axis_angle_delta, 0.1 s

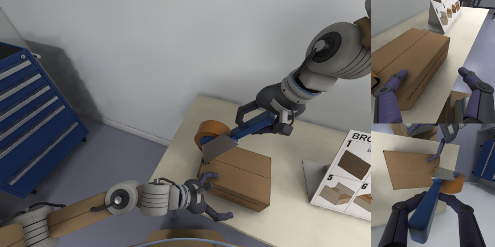R 362 -166 326, 18 25 -95, 34 89 30, 16, tips 0 -16 146, 0 16 144. L 258 -116 113, 21 -80 -56, -97 -22 -4, 107, tips 0 61 146, 0 -62 146. Base. Head 0 50. Camera 91 -1 665, 64 0 -77, 0 -100 0

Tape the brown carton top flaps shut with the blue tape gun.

right position: -0.3 -0.7 -0.3; rotation: 0.00 0.52 -0.85 0.6; gripper: 0.1; thumb: 0.0 2.2 -1.1; index: 0.0 -3.1 -1.4
left position: 0.0 0.2 -0.9; rotation: 0.27 0.96 0.12 2.2; gripper: 10.6; thumb: 0.0 0.0 0.0; index: 0.0 0.1 0.2
base: 0.0 0.0 0.0
